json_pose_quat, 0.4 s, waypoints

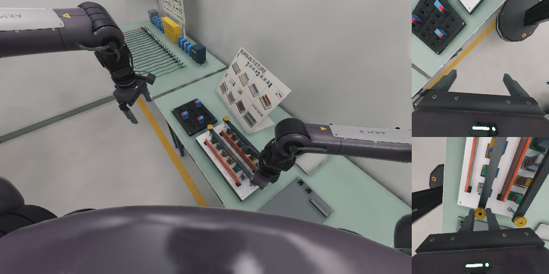R 311 -183 115, 0 0 -100, 84 -54 0, 27. L 507 283 274, 0 -1 -100, -99 16 0, 110. Base. Camera 125 5 694, 54 4 -84, 7 -100 0
{"right": {"position": [0.311, -0.183, 0.115], "rotation": [0.002, -0.877, -0.480, 0.001], "gripper": 0.027}, "left": {"position": [0.507, 0.283, 0.274], "rotation": [0.004, 0.648, -0.761, 0.001], "gripper": 0.110}, "base": [0.000, 0.000, 0.000]}

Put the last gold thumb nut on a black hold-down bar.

{"right": {"position": [0.312, -0.182, 0.115], "rotation": [0.001, -0.981, -0.194, -0.002], "gripper": 0.024}, "left": {"position": [0.508, 0.283, 0.273]}}
